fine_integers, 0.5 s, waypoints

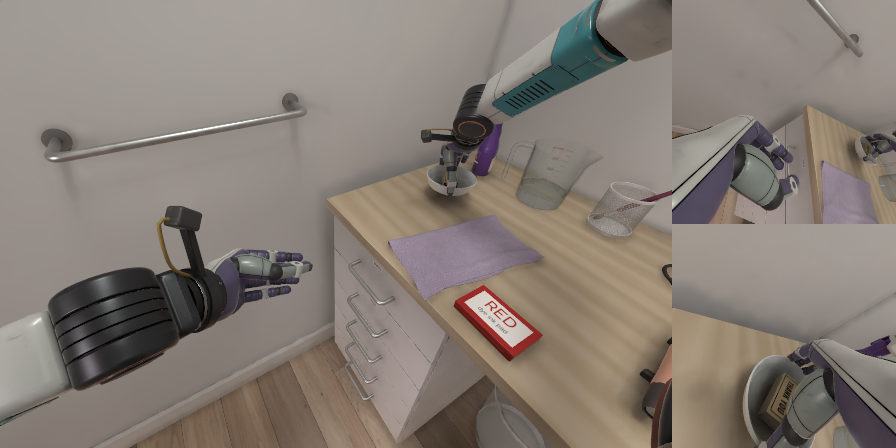R 553 -604 840, -6 -8 -99, 76 -65 0, 93, tips 16 -17 119, 22 109 116, 4 111 120, -13 108 118, -28 100 99. L 421 -138 898, -13 -94 -32, -88 -4 48, 16, tips 15 -32 122, 21 -63 123, 3 -63 123, -12 -64 119, -27 -65 108. Camera 149 -43 1204, 67 -39 -63, -50 -86 0
55303,-60358,84046,28032,13016,-1418,9310,1615,-1679,11889,2192,10922,11620,441,11117,12010,-1251,10820,11832,-2840,9989,9924,42068,-13759,89818,16125,-10783,6127,1632,1515,-3181,12198,2147,-6281,12281,345,-6346,12305,-1245,-6355,11922,-2711,-6504,10810

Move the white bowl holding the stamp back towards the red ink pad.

50171,-57719,82538,28165,12857,-1507,9310,1376,-503,12146,2144,9883,11968,473,10416,12186,-1185,10265,12021,-2842,9992,9922,42135,-13753,89867,16132,-10775,6074,1658,1511,-3192,12198,2148,-6370,12348,327,-6387,12359,-1239,-6361,11895,-2701,-6502,10812
